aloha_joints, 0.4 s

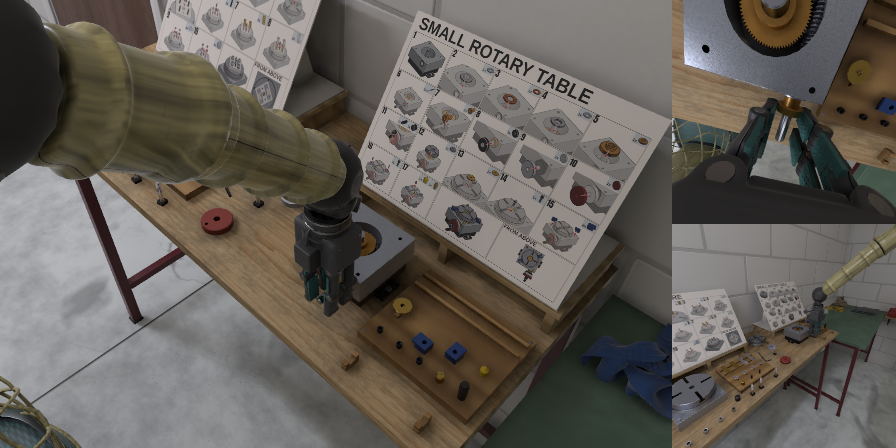R joints 153 49 -8 109 121 45 18, 606 -569 928, 0 0 -100, -8 -100 0, 28. Torso joints 655. Base. Camera 181 -946 1650, 53 45 -71, 65 -76 0
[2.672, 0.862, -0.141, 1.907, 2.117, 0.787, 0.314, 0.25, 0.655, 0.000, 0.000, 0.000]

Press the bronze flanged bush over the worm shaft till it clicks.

[2.666, 0.863, -0.134, 1.899, 2.118, 0.789, 0.311, 0.16, 0.655, 0.000, 0.000, 0.000]
